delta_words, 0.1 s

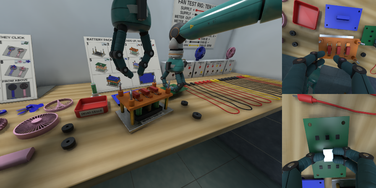R 146 176 431, 0 100 0, 55 0 -84, 16, tips 0 -18 129, 12 15 130, -12 15 130. L -18 48 252, 1 100 0, 83 0 56, 21, tips 0 20 146, 12 -18 146, -12 -18 146. Head -6 25. Camera 201, 0 42 91, 100 0 0

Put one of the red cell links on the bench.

R down 16 near 1 close 15t500511495i500490496m500489495 L right 1 down 26 away 1 tipleft 1 close 1t500499500i500501500m500500500
